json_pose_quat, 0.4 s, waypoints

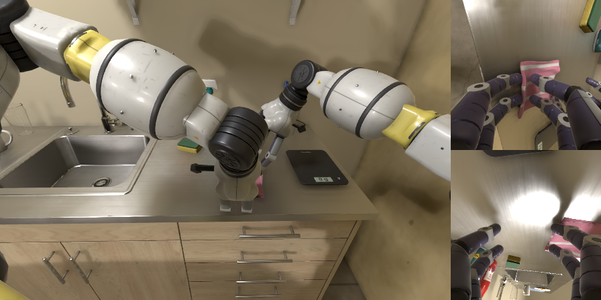R 848 199 958, -3 48 -88, -94 -30 -13, 120, tips 30 -72 235, 29 73 234, -29 72 235, -29 -72 235. L 635 184 941, 51 16 -85, 81 25 53, 17, tips 29 22 234, 29 -20 234, -29 -20 234, -29 21 234. Camera 155 33 1408, 78 31 -54, 37 -93 0
{"right": {"position": [0.848, 0.199, 0.958], "rotation": [0.194, -0.793, 0.557, 0.156], "gripper": 0.120, "thumb": [0.030, -0.072, 0.235], "index": [0.029, 0.073, 0.234], "middle": [-0.029, 0.072, 0.235], "ring": [-0.029, -0.072, 0.235]}, "left": {"position": [0.635, 0.184, 0.941], "rotation": [0.165, 0.569, 0.774, 0.222], "gripper": 0.017, "thumb": [0.029, 0.022, 0.234], "index": [0.029, -0.020, 0.234], "middle": [-0.029, -0.020, 0.234], "ring": [-0.029, 0.021, 0.234]}}

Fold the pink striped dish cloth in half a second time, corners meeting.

{"right": {"position": [0.847, 0.199, 0.961], "rotation": [0.195, -0.793, 0.556, 0.155], "gripper": 0.121, "index": [0.029, 0.074, 0.234], "middle": [-0.029, 0.073, 0.235], "ring": [-0.029, -0.073, 0.235]}, "left": {"position": [0.634, 0.183, 0.943], "gripper": 0.020, "thumb": [0.029, 0.022, 0.235], "index": [0.029, -0.022, 0.235], "middle": [-0.029, -0.022, 0.235], "ring": [-0.029, 0.022, 0.235]}}
